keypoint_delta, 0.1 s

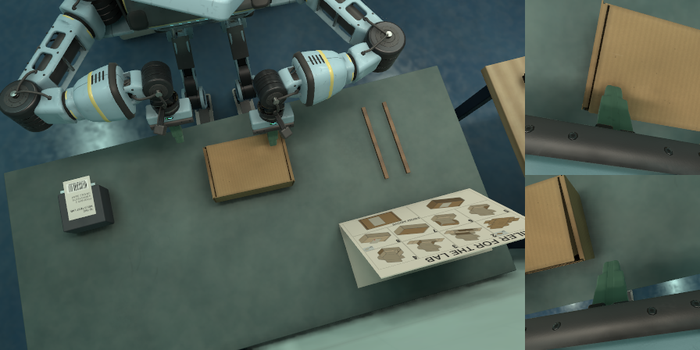R -221 1045 326, 8 93 -37, -98 0 -20, 0. L 39 1077 328, 6 94 -34, -98 -1 -21, 0. Base. Camera 1986, 1 98 21, 100 -1 0

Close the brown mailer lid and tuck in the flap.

R499499499498500500498500500 L501513500499501501499501501 B500500500
